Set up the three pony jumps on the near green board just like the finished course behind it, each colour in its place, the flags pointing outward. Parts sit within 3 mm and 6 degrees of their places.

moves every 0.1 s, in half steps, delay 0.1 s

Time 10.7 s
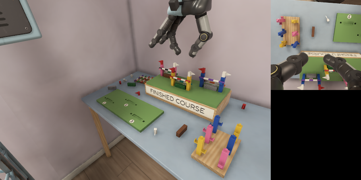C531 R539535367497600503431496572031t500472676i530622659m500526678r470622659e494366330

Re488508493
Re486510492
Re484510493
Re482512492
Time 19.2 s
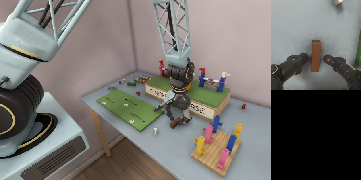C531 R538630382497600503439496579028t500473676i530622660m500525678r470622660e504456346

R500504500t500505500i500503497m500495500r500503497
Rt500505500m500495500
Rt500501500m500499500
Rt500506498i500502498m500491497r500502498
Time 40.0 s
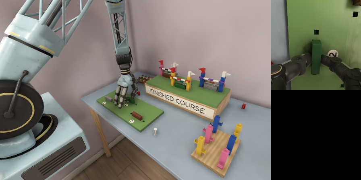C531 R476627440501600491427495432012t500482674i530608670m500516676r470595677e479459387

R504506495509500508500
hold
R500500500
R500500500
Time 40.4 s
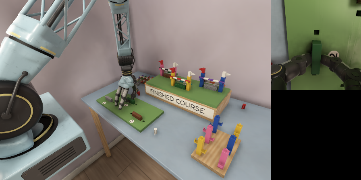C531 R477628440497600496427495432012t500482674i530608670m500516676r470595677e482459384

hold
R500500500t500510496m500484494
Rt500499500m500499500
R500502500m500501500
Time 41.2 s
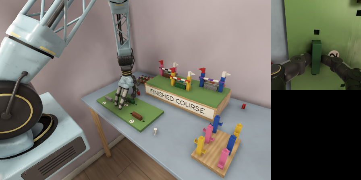C531 R477628440497600496427495432017t500479675i530608670m500519677r470595677e482459384

R500474500t500493500i500508494m500506500r500516491
R510458491500502500500t500493501i500512490m500507501r500522487
R527438479500508500500t500496501i500511492m500504501r500522486
R552432457500518500500i500510492r500516489
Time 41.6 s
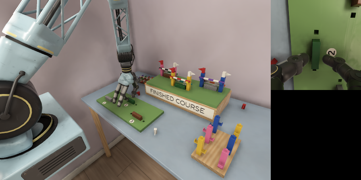C531 R479619438497600496425495434029t500473675i530618663m500525678r470614666e482453377

R577444438499530502500r500510492
R596462426499542502500i500504497r500506495
R602474420500550500500
R601480418500554500500r500502498
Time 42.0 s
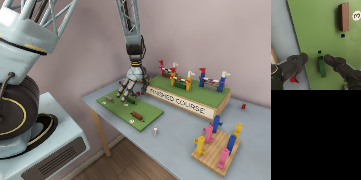C531 R498610423496600497409495458030t500472676i530623658m500526678r470623658e485446360

R603484419500556500500
R606486418500556500500
R604484417500556500500
R601484418500554500500e511494455
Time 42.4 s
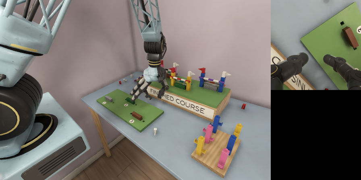C531 R521606406495600500400495499030t500472676i530624657m500526678r470624657e489444347

R601484418498554499500
R603484420499556497500
R601482418501556498500
R601482418501554498500
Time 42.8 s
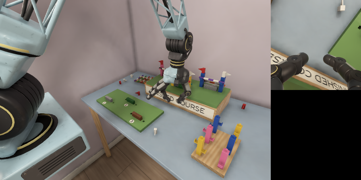C531 R543602388495600502409495540030t500472676i530624657m500526678r470625657e492444338

R601482418498554499500
R600484421498548499500
R597486422498538499500
R587488431501526498500
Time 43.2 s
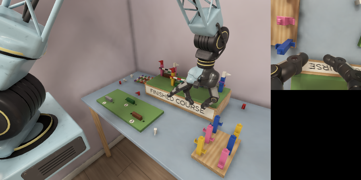C531 R565599371496600503428495570030t500472676i530624657m500526678r470625657e497447331

R570494445501514498500
R547500462498506499500
R529504480
R513504490
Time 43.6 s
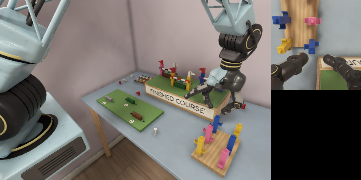C531 R576598362496600503433495574030t500472676i530624657m500526678r470625657e501450327

R502504495
R501502498501500498500
hold
hold
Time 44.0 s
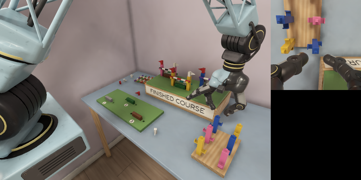C531 R577599361497600503433496574030t500472676i530624657m500526678r470625657e501450326

hold
R499500502
R497500501
R497500501
hold
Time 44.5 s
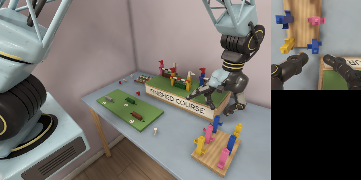C531 R577599361497600503433496574030t500472676i530624657m500526678r470625657e501450326

hold
R500512500500498500500
R502524501500496500500
R502536501
R500538500498498499500
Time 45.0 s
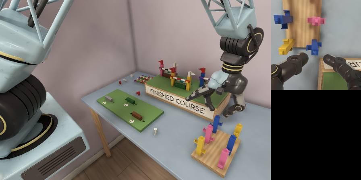C531 R577603362497600503432496573030t500472676i530624657m500526678r470625657e504453327

R497536501
R499530502t500502500m500499500
R500520500t500505500m500495500
R500512500m500492500
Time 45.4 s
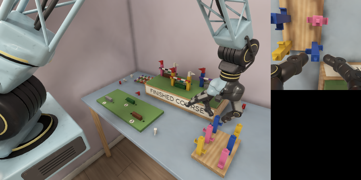C531 R577610362497600502432496573029t500473676i530624657m500525678r470625657e507456328

R500506500t500505500m500495500
Rt500505500m500495500
Rt500505500m500496500
Rt500501500m500499500
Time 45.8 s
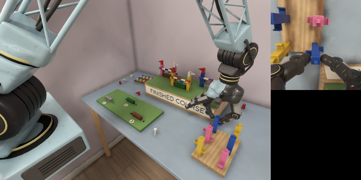C531 R577611362497600502432496573017t500479676i530624657m500519678r470625657e507457328

Rt500504498i500497502m500492497r500497503
Rt500505498i500494505m500491496r500494505
R500498500t500508498i500493506m500488496r500493506
R500486500t500508497i500494505m500488496r500494505
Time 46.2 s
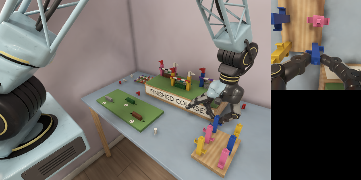C531 R577611362497600502432496573014t500480675i530620661m500517677r470620661e507457328

R497472501t500509497i500493505m500487496r500493505
R490456507i500493505m500486495r500494504
R477448518500498500500t500510496i500493505m500485494r500495504
R449460537500494500500i500494504m500484493r500494504
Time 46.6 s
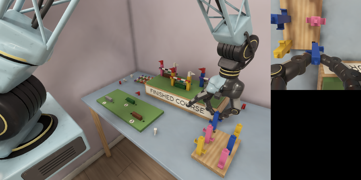C531 R574603363498600503431496572013t500480676i530612667m500516678r470613666e502451328

R419480554499490502500t500511496i500494504m500483493r500493504
R401492566499484502500t500512496i500494504m500482493r500496503e454466535
R395494570500478500500t500513495i500494504m500481492r500495503e454466536
R394494573500470500500i500494503m500480492r500494503e458472532
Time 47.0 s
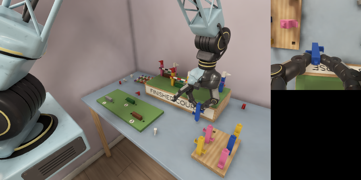C531 R555600376497600502423497564013t500481675i530605671m500516678r470608670e492443334

R394496572499464502500t500514495m500479491r500496502e461476529
R394498572499460502500i500496502r500495503e464480528
R394496574501460503500t500513495i500495502r500494503e466482529
R392496573501460503500i500495502r500494503
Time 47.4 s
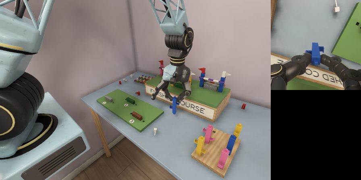C531 R532599392497600501408497540012t500481675i530600674m500516678r470601674e483439341

R392496573499460502500m500480492
R394496572499460502500t500512495i500498501r500497501
R396496573501460503500
R394496572502460501500
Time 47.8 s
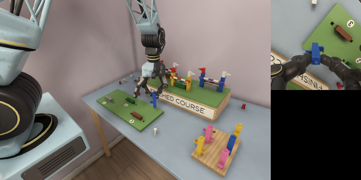C531 R508598408496600499401496510012t500481675i530596676m500516678r470595676e476436348

R394496574500462500500i500499501m500481492
R392498573499462502500
R394498574499460502500m500482492
R394496572501460503500
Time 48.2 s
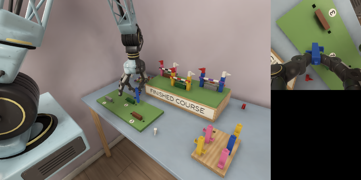C531 R485598424497600498402496480012t500481675i530595676m500516678r470595676e470436358

R394492574502460501500
R396494573502460501500
R396494572500460500500
R394496572499462502500
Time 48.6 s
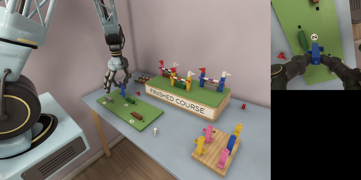C531 R462596439498600497412496452012t500481675i530595677m500516678r470595676e465438368

R392496573501466503500
R394496572502472501500e468518558
R398498569500478500500e463520560
R407508562500486500500
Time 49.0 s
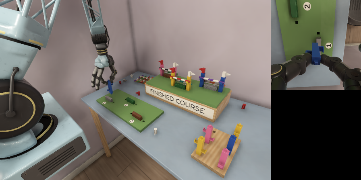C531 R439596455498600496425496434012t500481675i530595677m500516678r470595676e459442381

R427524553502492501500
R456540531
R483552510
R497542501
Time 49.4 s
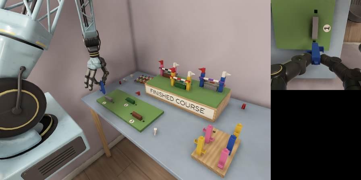C531 R428604462498600496428496431012t500481675i530595677m500516678r470595676e456449392

R502524501
R501510498
hold
hold
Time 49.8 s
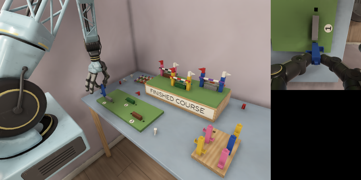C531 R428607462498600496427496431012t500481675i530595677m500516678r470595676e456450393

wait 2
R500500500
R500502500500502500500
R502504501500504500500
R504506502
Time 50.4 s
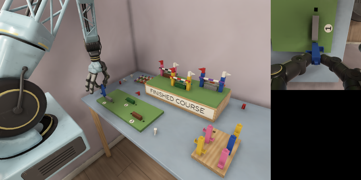C531 R428608462498600497427496432012t500481675i530595677m500516678r470595676e456450394

R502506501
R500506500
R500506500
R501506498
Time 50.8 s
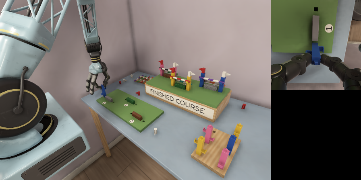C531 R429609462498600496426496433012t500481675i530595677m500516678r470595676e456451395

R501506498
R500506500
R502506501
R502508501
